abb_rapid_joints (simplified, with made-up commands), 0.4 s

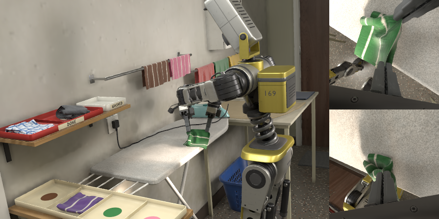R joints 68 37 -80 80 106 -82 -163, 435 -116 939, -34 43 -84, 27 -81 -52, 2. L joints 74 -23 -98 71 67 -102 114, 337 -141 941, 21 29 -94, 34 -92 -21, 2. Torso joints 490. Base. Camera -519 1482 1513, 55 -80 -24, -84 -54 -10
T_ROB_R: MoveAbsJ [67.6,36.8,-79.6,80.4,106.1,-82.4,-162.6], v10, fine, tool0;
T_ROB_R: g_MoveTo 1.8;
T_ROB_L: MoveAbsJ [74.4,-23.5,-97.6,70.8,66.6,-102.2,113.8], v10, fine, tool0;
T_ROB_L: g_MoveTo 2.0;
Set_torso [489.8];
Set_base [0.0,0.0,0.0];

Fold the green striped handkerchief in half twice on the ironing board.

T_ROB_R: MoveAbsJ [67.6,36.8,-79.8,80.6,105.8,-82.6,-162.5], v10, fine, tool0;
T_ROB_R: g_MoveTo 0.0;
T_ROB_L: MoveAbsJ [74.4,-23.7,-97.6,70.8,66.7,-102.3,114.1], v10, fine, tool0;
T_ROB_L: g_MoveTo 0.0;
Set_base [-0.1,-0.1,0.0];
